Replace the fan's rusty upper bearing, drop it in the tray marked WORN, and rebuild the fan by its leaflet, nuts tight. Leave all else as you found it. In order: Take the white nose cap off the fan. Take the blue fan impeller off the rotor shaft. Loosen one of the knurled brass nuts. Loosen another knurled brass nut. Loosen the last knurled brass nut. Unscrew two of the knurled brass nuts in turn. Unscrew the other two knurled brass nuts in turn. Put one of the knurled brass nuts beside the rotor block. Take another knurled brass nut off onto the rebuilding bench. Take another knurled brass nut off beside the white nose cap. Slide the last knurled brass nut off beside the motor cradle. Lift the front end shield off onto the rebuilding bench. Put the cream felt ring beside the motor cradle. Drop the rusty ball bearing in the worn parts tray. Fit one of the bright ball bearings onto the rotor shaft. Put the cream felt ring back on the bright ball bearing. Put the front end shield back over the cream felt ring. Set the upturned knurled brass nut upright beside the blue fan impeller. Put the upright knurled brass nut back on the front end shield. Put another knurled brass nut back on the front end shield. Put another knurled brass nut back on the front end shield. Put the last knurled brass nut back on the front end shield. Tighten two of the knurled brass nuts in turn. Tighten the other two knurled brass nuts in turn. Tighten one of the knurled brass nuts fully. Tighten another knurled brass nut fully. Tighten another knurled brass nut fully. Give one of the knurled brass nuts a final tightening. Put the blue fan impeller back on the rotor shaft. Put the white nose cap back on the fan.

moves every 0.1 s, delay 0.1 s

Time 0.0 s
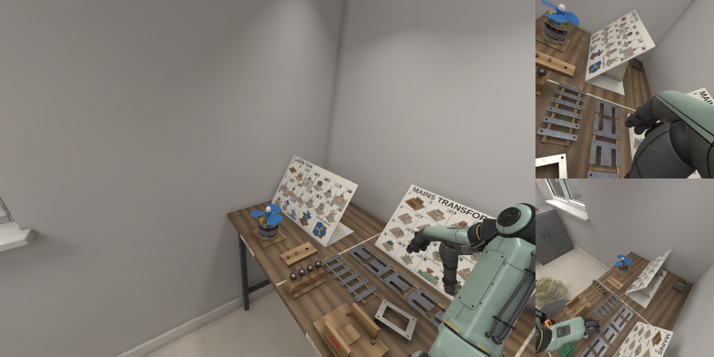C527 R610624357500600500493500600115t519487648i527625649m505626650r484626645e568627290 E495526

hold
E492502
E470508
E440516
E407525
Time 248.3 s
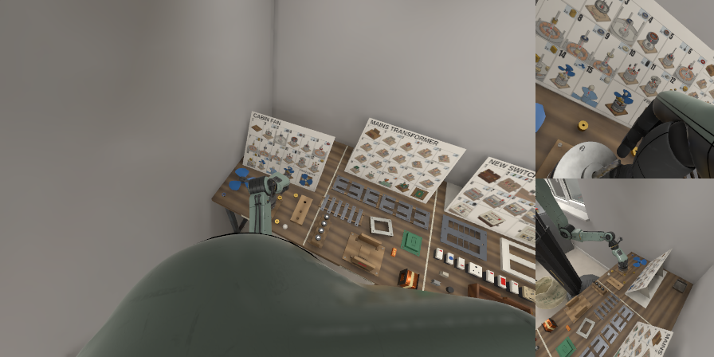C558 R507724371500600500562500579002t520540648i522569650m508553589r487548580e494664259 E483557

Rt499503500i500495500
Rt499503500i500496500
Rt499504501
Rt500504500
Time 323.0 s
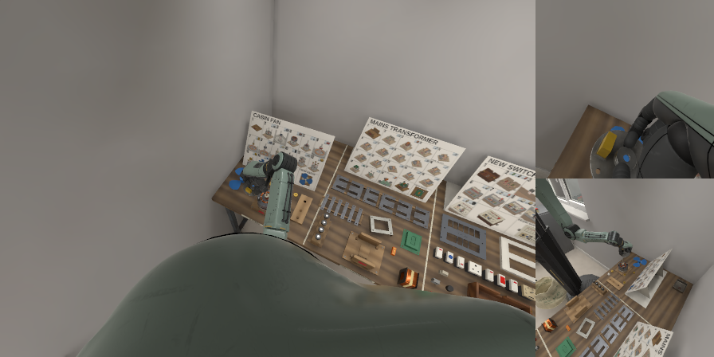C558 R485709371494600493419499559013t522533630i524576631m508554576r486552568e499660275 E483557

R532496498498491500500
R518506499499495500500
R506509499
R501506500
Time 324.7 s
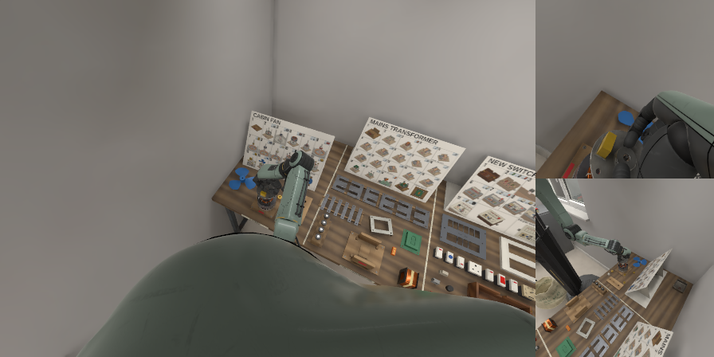C558 R497716370495599489414501550013t522533630i524576631m508554576r486552568e506657282 E483557

hold
hold
R499508500
R499516500
R499517500
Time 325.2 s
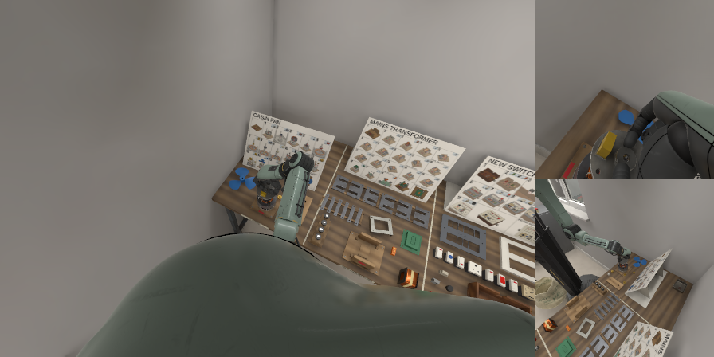C558 R497718370495599489414501550013t522533630i524576631m508554576r486552568e506657282 E483557

R500515500
R500515499
R500514500
R500511500
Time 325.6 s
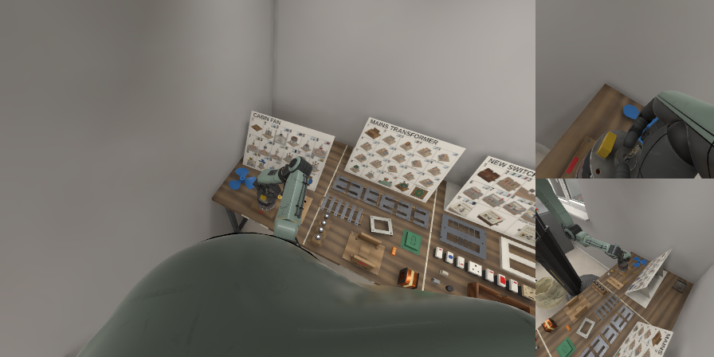C558 R497725370495599489414501550013t522533630i524576631m508554576r486552568e506656283 E483557

R500508500
R500505500
hold
hold
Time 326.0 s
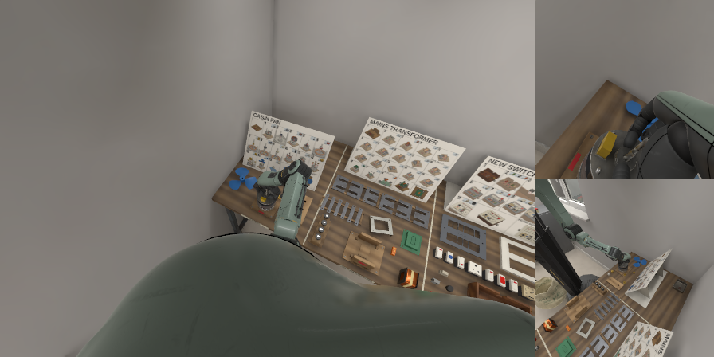C558 R497729370495599489414501550013t522533630i524576631m508554576r486552568e506656284 E483557

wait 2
Rt500509496i501491496
Rt500501499i500498499
Rt500499500i500501500
hold
Rt500498500i500501500
Rt500498500i500502500
Rt500495500i499505500
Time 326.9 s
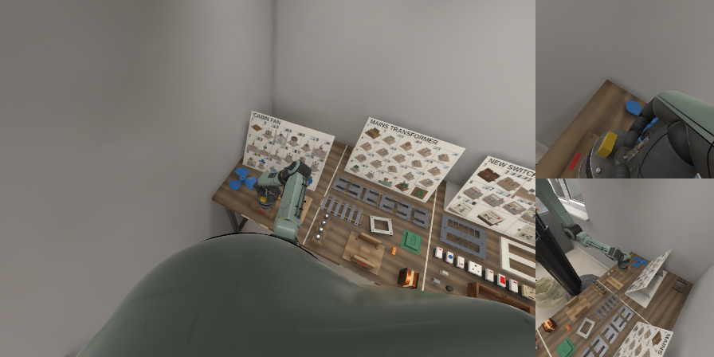C558 R497729370495599489414501550015t522532629i524577631m508554576r486552568e506656284 E483557

Rt500494500i499508500m500499506r500498505
Rt500496500m500498509r500499506
Rt500499500i499503500m500499510r500499506
R500499500m499500507r501499506
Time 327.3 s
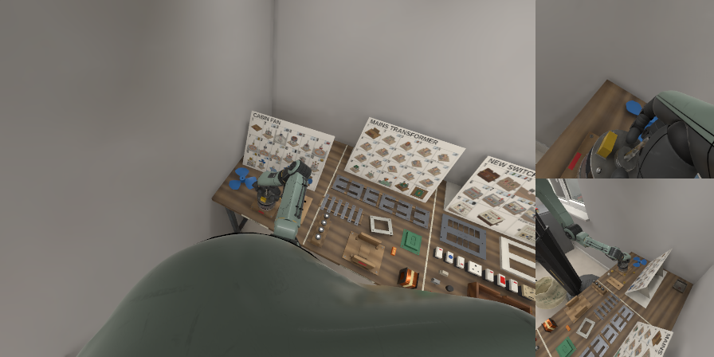C558 R497729370495599489414501550024t522526629i523585631m508552582r486551573e506656284 E483557

Rt500501499m499500505r501498505
R500494499r501498505
R499483499m500500502
R500472500
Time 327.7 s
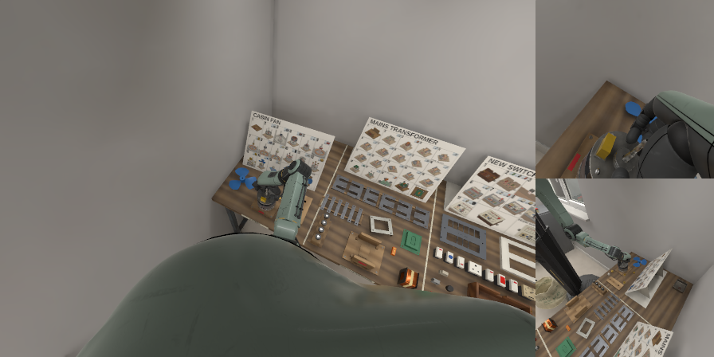C558 R497727370495599490414501550022t522527629i522585631m507552589r487549579e506656283 E483557

R500467500
R502466501500503500500
R505469502500510500500
R510474504500518499500
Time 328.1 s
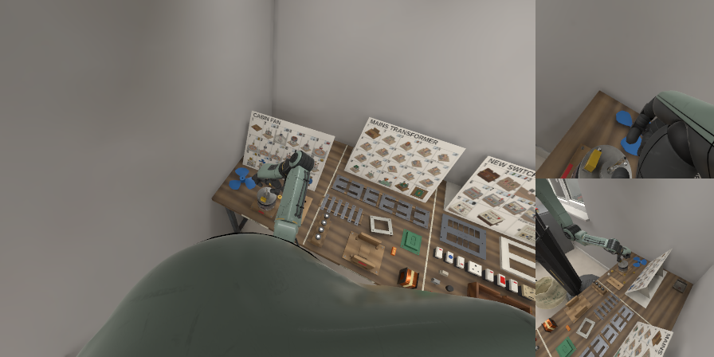C558 R498713370495599491416501554023t522527628i522585631m508552589r487548580e505657281 E483557

R514481505501525498500
R516486506502528497500
R513491505502524498500
R509495504501517498500
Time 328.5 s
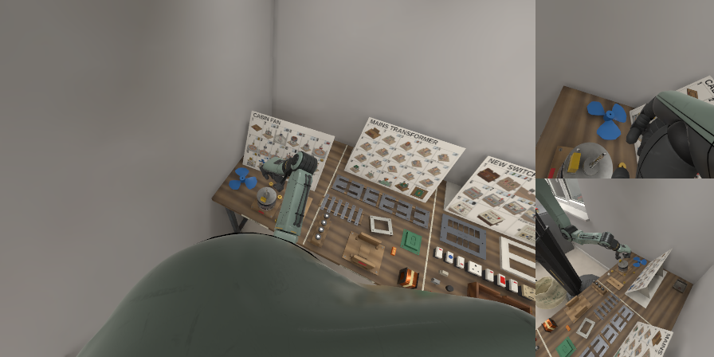C558 R504705372495600494441502581023t522527628i522585631m508552589r487548580e504660274 E483557

R505498503500509499500
hold
hold
hold
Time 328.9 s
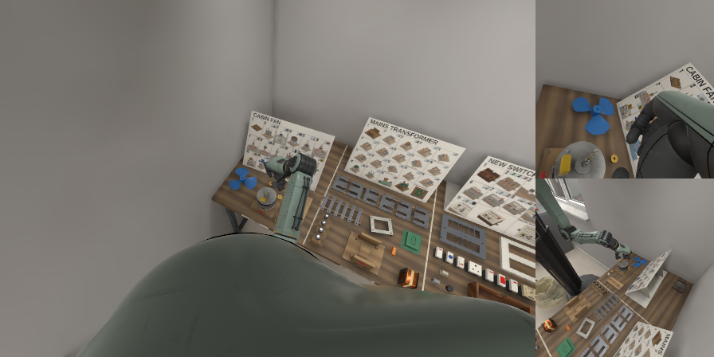C558 R505704373496600495451502587023t522527628i522585631m508552589r487548580e503661271 E483557

Rt500500501i500501501
Rt500496508i498507509
Rt500483518i497521518
Rt501470519i498533516
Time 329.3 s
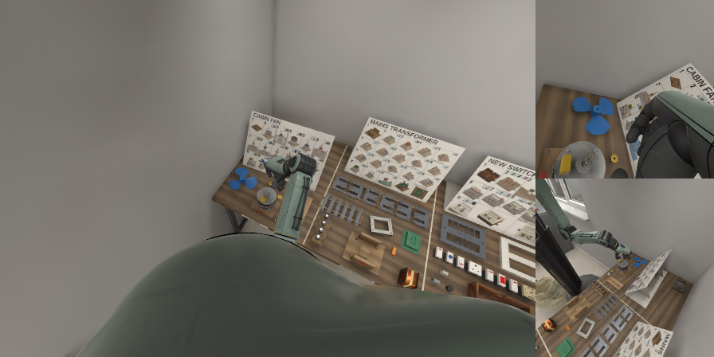C558 R505704373496600495451502587027t522525633i521590637m508552589r487548580e503661271 E483557

Rt499466511i500527508
Rt498477502
Rt497490499i500507499
Rt498496499i500505499
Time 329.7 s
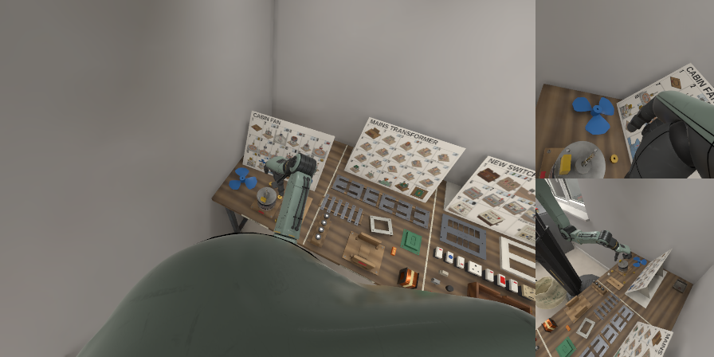C558 R505704373496600495451502587078t521490648i520621649m508552589r487548580e503661271 E483557

hold
hold
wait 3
R503509501500501501500t500502501i500495502
R506518502500502502500t500504501i500494502
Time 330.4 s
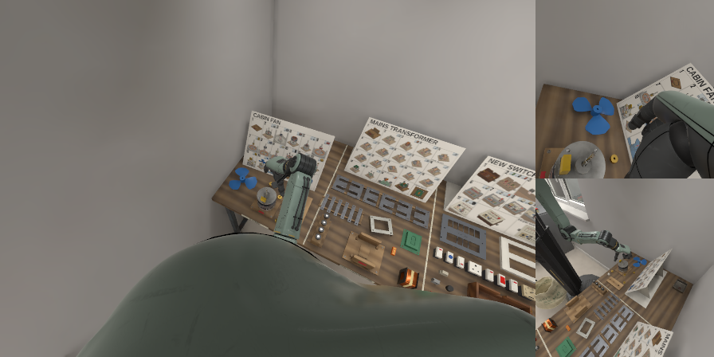C558 R505704373496600495451502587083t519487648i520625648m508552589r487548580e503661271 E483557

R506521502499502502500t500505501i500491501
R506519502500502502500t500507501i500493501
R506518502500502503500t500508501
R506518502500502503500t500509500i499496500
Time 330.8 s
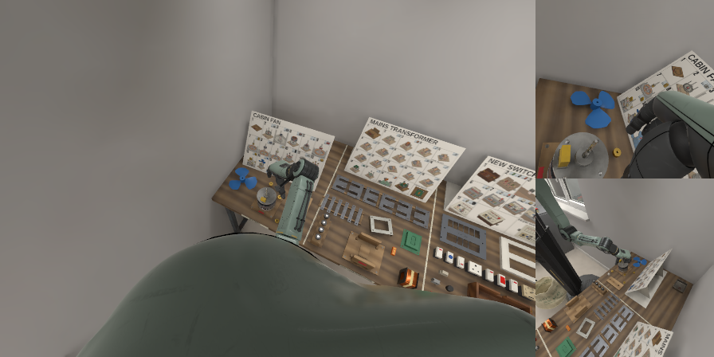C558 R508713374492599494453501588072t519493649i520615650m508552589r487548580e504661271 E483557

R506517502500503502500i500493500
R505516502499503503500t500505499i500490500
R505515502499505506500t500503498i500490499
R506514502498508509500t500506499i500491499
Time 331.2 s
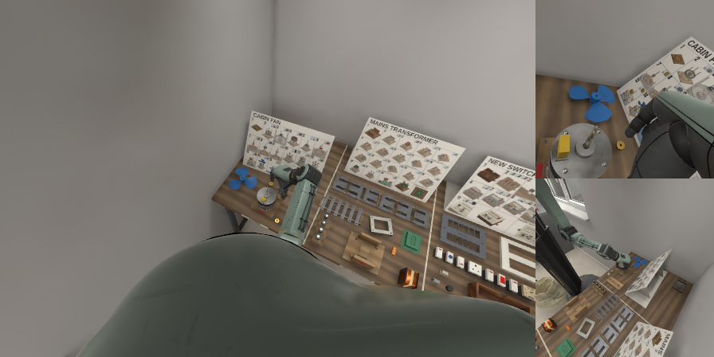C558 R510721375486599493457500590058t520502649i520606650m508552589r487548580e506660273 E483557

R507514501497511512500t500509500i500491500
R507513502497513514500t500510500i500496500
R507514501497513515500t500511500i500495500
R507514501497513515500t500510500i500494500
